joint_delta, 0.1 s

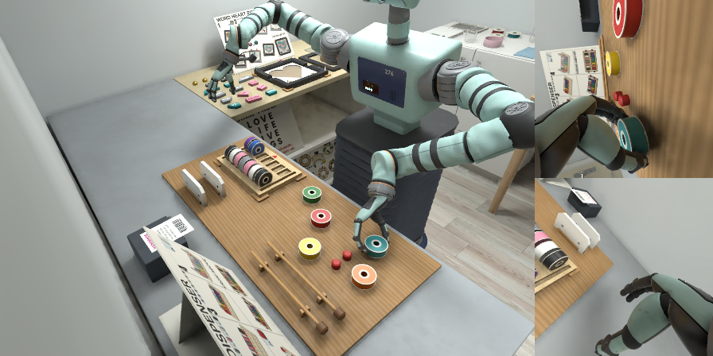R joints 75 107 -60 119 100 -63 58, 492 -382 182, 0 0 -100, 100 0 0, 68, tips 13 -1 105, 20 80 105, 6 79 105. L joints 95 76 -110 126 50 -93 93, 508 337 37, 18 67 -72, -97 26 -1, 51, tips 13 -8 105, 20 -71 106, 6 -71 106. Torso joints 191. Base. Camera 1026 655 704, -44 -65 -62, -80 59 -6

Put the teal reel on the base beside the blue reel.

R497498498500496503501499t500500500i500500500m500501500 L521467531515564497546485t501488499i500506500m500509499 T502
